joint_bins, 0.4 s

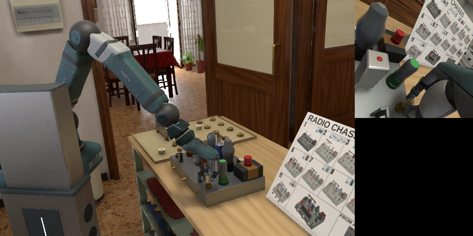R joints 102 23 116 3 -1, -35 -533 909, -1 0 -100, -19 -98 1, 3, tips 13 34 125, 19 58 126, 6 45 70. Torso joints 582. Base. Camera -944 -661 1422, 92 21 -32, 20 -98 -8

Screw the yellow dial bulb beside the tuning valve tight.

128 128 128 128 128 19 127 117 129 125 139 130 128 128 128 128 128 128 128
